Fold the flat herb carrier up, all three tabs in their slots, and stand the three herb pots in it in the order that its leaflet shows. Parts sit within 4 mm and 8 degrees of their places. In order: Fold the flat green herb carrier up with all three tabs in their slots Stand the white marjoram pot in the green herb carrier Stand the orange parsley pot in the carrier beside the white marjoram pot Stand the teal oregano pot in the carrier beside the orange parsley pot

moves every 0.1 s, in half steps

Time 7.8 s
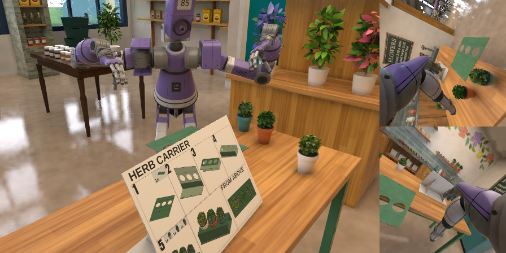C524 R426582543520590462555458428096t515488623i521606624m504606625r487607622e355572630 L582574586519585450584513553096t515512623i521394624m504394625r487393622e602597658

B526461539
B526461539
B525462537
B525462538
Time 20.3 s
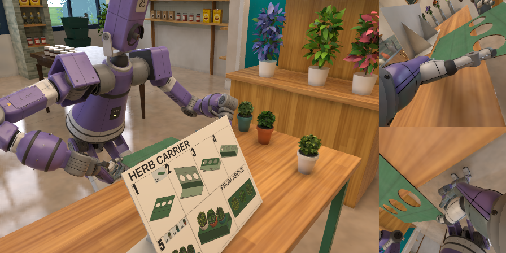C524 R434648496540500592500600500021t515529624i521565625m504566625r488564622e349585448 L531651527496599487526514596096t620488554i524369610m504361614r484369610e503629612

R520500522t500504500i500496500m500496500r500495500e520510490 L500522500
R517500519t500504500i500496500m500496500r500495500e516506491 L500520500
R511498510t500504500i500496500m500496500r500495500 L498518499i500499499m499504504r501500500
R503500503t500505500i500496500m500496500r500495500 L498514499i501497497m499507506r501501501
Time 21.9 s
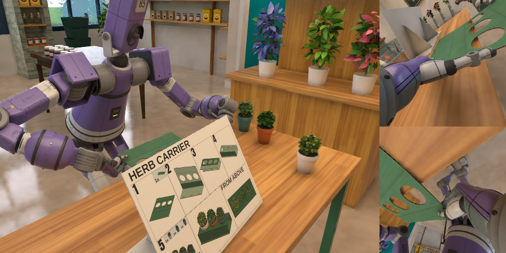C524 R437643499540494591486598513000t516542624i521554625m503553624r487552621e354587446 L531652526497598483526517595096t620488554i525364606m504360613r484368609e502631613

R506460494528500529500 Li499505504m501513509
R509454493532500535500 Lm501511508
R512450489537500540500 Li500498498
R515448486540500542500 Li501493494m501511508
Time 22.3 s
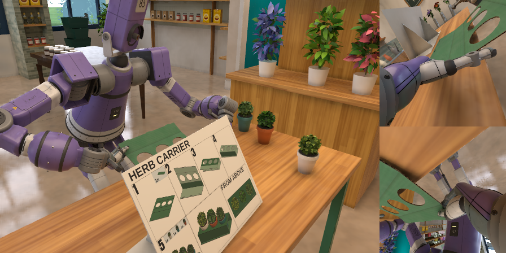C524 R439632497544483588461585536000t516542624i521553625m503553624r487552621e358588444 L531652526497598483526517595096t620488554i524369610m504360613r484368610e502631613

R519444483542500544500
R522446480544500545500 Li500494494m500513509
R525450477544500545500 Li500502502m500514509r501501500
R528452474544500545500t504542474 Li499505505m499516510
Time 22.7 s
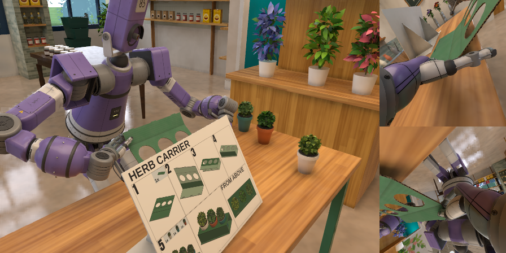C524 R445619492552472581437551558000t516542624i521553625m503553624r487552622e365591442 L531652526497598483526517595096t620488554i525366607m505359613r485369610e502631613

R531456473544500545500e537510490
R531460471544498545500 Li500503502m498516509
R534464470542500544500 Lm498515509
R535466468543500547500 Li500501501m497515509
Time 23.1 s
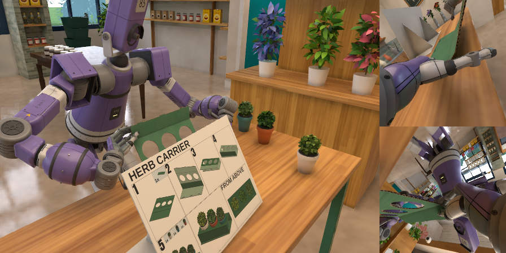C524 R452610485562468571427507568000t516542624i521553625m503553624r487552622e373594440 L531652526497598483526517595096t620488554i524369610m504360614r485369610e502631613

R537470466543500547500 Li500502501m498515509r499499500
R538476465545500546500 Li500502502m498516509
R539480463545500548500 Li500503502
R540482463545502548500e518504498 Lm499516509
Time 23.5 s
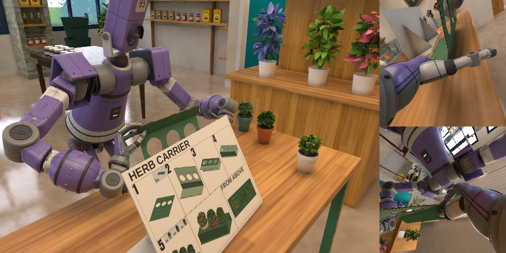C524 R461605477573470561432460562000t516542624i521553625m503553624r487552622e378597440 L531652526497598483527517595096t620488554i524370610m504361614r484368610e502631613

R540486463543502547500t504542474r501492496 Li501503502
R541492461545500548500 Li501502502m500514509
R541496461545500548500 Lm500512509
R540500463545502548500 Li501502501m500510508
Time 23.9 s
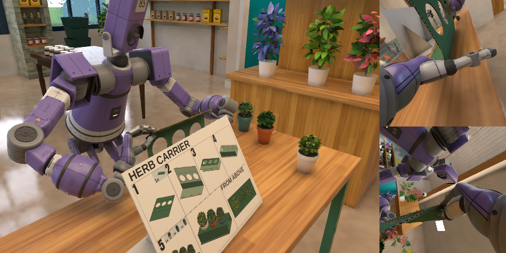C524 R471604468582480553454422542000t516542624i521553625m503553624r487552621e381598440 L531652526497598483526517595096t620488554i525370610m504360614r484368610e502631613

R540504465545502548500 Lm500511508
R540510463544502549500 Li500499499
R540514465544502549500e496494499 Li500493494m500512507
R537520466546500550500e494490498
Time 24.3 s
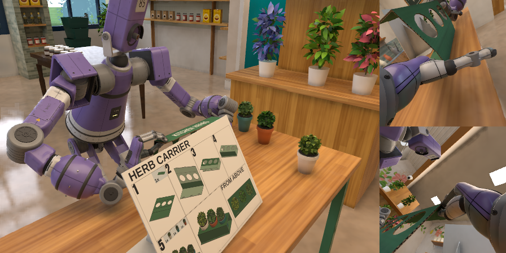C524 R479606460587494548487401511000t516542624i521553625m503553624r487552621e380598440 L531652526497598483526517595096t620488554i525368609m504360613r484368610e501631613

R537524468544500549500 Li499493494m499510506
R533528471544502549500 Li500499499m499511507
R533534473545502552500 Li500504503m499513507r501501500
R529538476543500551500t503541474 Lm499514508
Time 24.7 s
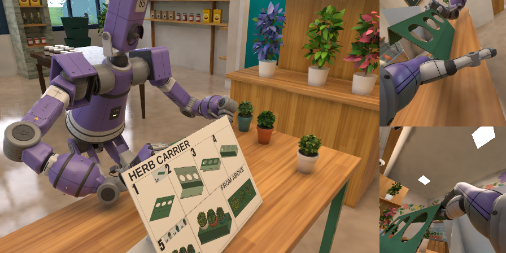C524 R487612454587510549523405477000t516543624i521554625m503553624r487551621e379597440 L531652526497599483526517595096t620488554i524367608m504359612r484368609e501631613

R527542478543500551500 Li500504503m499515509r501502501
R524546481545502552500t502540475i498473485e493482495 Li500502502m500513509
R518548485543502551500 Li500503503m500511508r501502502
R515550488542500551500t502539476i498471484 Li500505504m500509508
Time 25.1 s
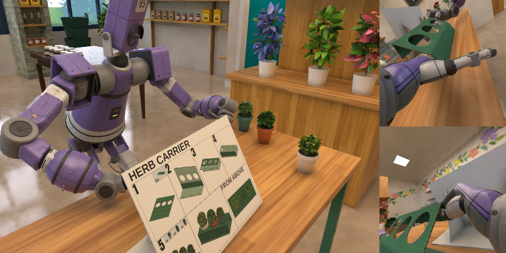C524 R491621449580523555554433449000t516543624i521555626m503553624r487550620e377593439 L531652526497599483526517595096t620488554i524369610m504360613r485369610e502631613

R512550491540500548500 Lm500508507
R508546494537500545500 Li499506504m500509508r500501502
R505540498530500540500 Lm499510508r499500501
R504536499528498535500 Lm499512507
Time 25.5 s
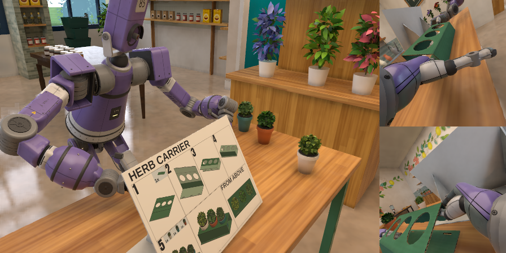C524 R492630448572530563570469435000t516543624i521555626m503553624r487550620e377591438 L531652526497598483526517595096t620488554i524371611m504359614r485369611e502631613

R502532501525500532500 Lm499508505r498500499
R502526501520500526500 Li499502502m499504502r498497496
R501522503518500521500 Li500501501m499505502r498494494
R502518501513500517500 Li500501501m499504502r500498497
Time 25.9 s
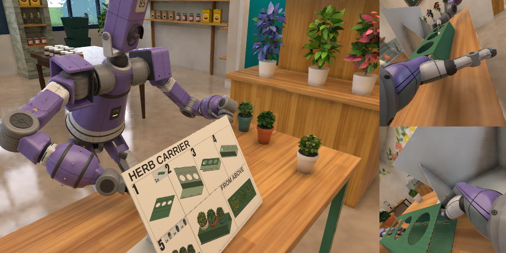C524 R492636448566532568573492432000t516543624i521555625m503553624r487550621e379587437 L531652526496599483526517595096t620488554i524369610m504359612r483365607e501631613

R502512501509500512500t501539476r501495498 Li501501500m500507503r501502501
R501506503504500506500 Li502497497m500509505r502504503
Li503494494m500511507
Lm500509508r501501502
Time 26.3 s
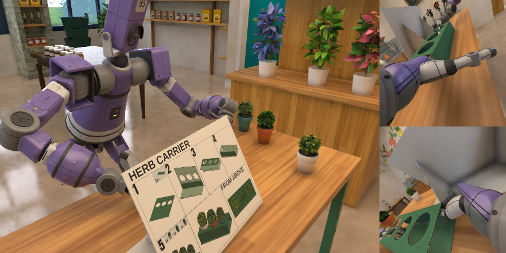C524 R492637448565532569573497432000t516543624i521555625m503553624r487550621e380586437 L531653526496599484526517595096t620488554i525367608m504359611r484368609e502631613

Li502494494m500506507
R502502501 Li501494494r500502502
R499504502493498495500 Li499499499m500508507r500503503
R499506504488498487500e497514503 Li498503502m500512509
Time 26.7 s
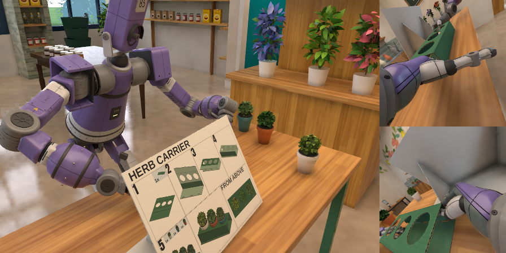C524 R492637449566533568574492433000t516543624i521555625m503553624r487550621e380587437 L531652526497599483526517595096t620488554i526366607m505358613r485368610e502631613

R499508504486500485500 Li498504503m499515509r501504503
R499508504486500486500 Li499502501m499513508r501505502
R499506502491500490500 Li500496497m499511507r500502500
Rt500539476i498471484m502489495r502494497 Li500493494m499511506r500500499
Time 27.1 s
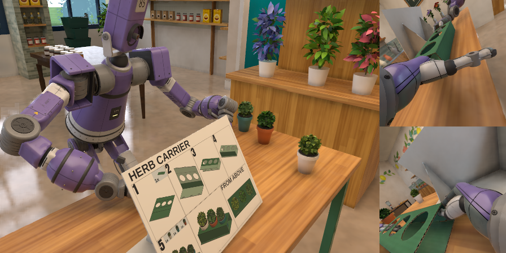C524 R491638449569532565572480434000t516543624i521555625m503553624r487550621e379590438 L531652526497598483526517595096t620488554i524369610m504360614r485370610e501631613

Lr500499498
Li500498497r500498498
Li500504503m500513508r500498499
R502502501 Li500505504m500514509r500500502
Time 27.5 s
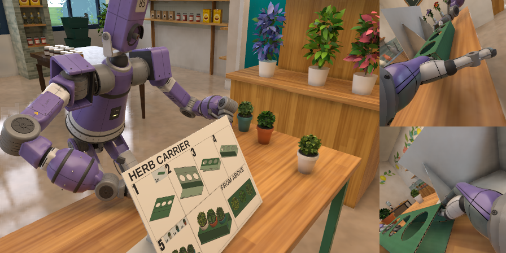C524 R491638449569532565572480434000t516543624i521555625m503552625r488550621e379591438 L531652526497599483526517595096t620488554i524367607m504359612r485368608e502631613

R504504501 Lm500513509r500500501
R504506499 Li500502502m500511509r500501501
R502506501 Li500503502m500510508r500501501
R502506501500500500500 Li500505504m500510508r500502501
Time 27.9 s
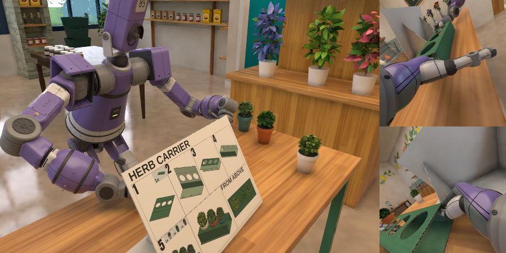C524 R492639449569532565572480434000t516543624i521555625m503552625r488550621e380591438 L531652526497599483526517595096t620488554i524369609m504359613r485368610e502631613

R502506501 Li500507505m500512509r500501501
R502508501 Li500507505m500514509r500501500
R502508501 Li500507505m500514509
Rt499539476i498471483r500495498 Li499507505m500511507
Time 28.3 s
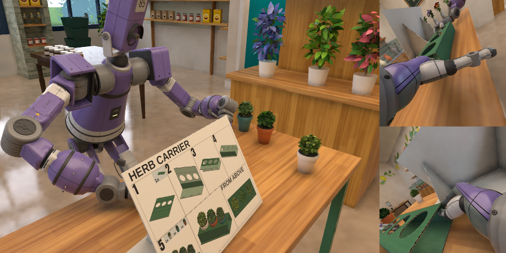C524 R492640449569532565572480434000t516543624i521555625m503552624r488550621e380592438 L531652526497598483526518595096t620488554i524371612m504360614r485369610e502631613

Lm500510505r500499500
Li499505503m500508504
Li500503502m500507503
L501514503i500502501m500508504
L501504503i500503503m500508506
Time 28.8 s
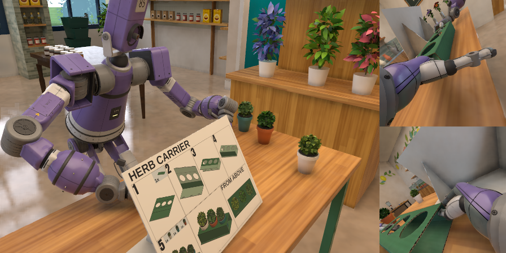C524 R492640449569532565572480434000t516543624i521555625m503552624r487549621e380592438 L531652526496599484526517595096t620488554i524370611m504360612r485368610e502631613

L501494504m500509507r500501500
L502490505i500505504m500507507
L506490506i501502502m500507507
L514488515i501498499m500503504
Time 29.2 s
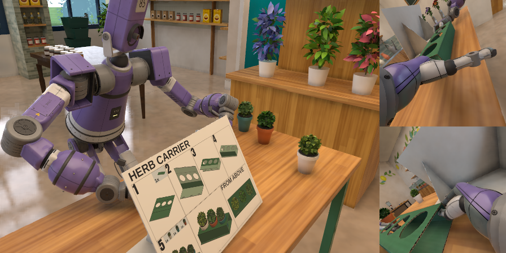C524 R492640449569532565572480434000t516543624i521555625m503552624r487549621e380592438 L532650527497599486526514595096t620488554i524374614m504364618r485369610e503629613

L525484526i500496497m500500501e508490507
Rt498539476i498470483r501495498 L534472535m500495495
L539460541m500494494
L539446541i500499499m500497496
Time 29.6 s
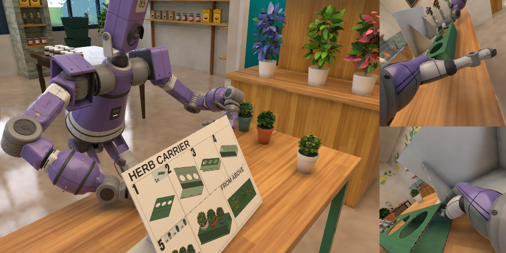C524 R492640449569532565572480434000t516543624i521555625m503552624r487549621e380592438 L539643536497599487526513596096t620488554i524370611m504360614r485369610e506625616

L531438532
L524446523
L516464516
L508484507
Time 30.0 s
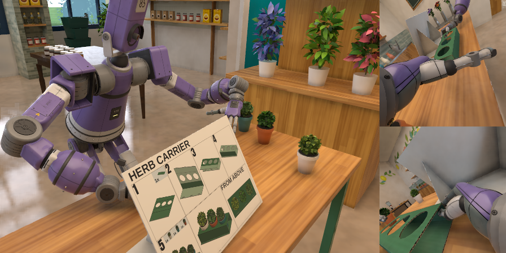C524 R492640449569532565572480434000t516543624i521555625m503552624r487549621e380592438 L544632540497599487526513596096t620488554i524370610m504361614r485369610e511620617

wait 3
L500500500
Rt497521491i499484493m501495498r501497499
R500504500t500501500i500499500m500499500r500499500
R500502500t500499500i500501500m500501500r500501500
Rt500499500i500502500m500502500r500502500
